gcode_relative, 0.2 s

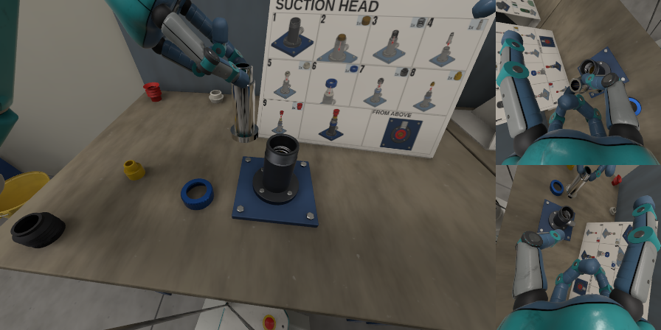R 363 -111 285, 18 69 -71, 97 -25 0, 56, tips 0 -35 123, 87 0 115, 0 34 123, 17 0 79. L 349 88 226, 20 -71 -68, -96 -29 1, 17, tips 0 16 123, 88 0 115, 0 -15 125, 17 0 79. Base. Head 16 48. Camera 152 22 302, 64 18 -74, 27 -96 0

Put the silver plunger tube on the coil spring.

T2 G91 G1 X0.0 Y0.0 Z0.0 A0.0 B0.0 C0.0 S2.5
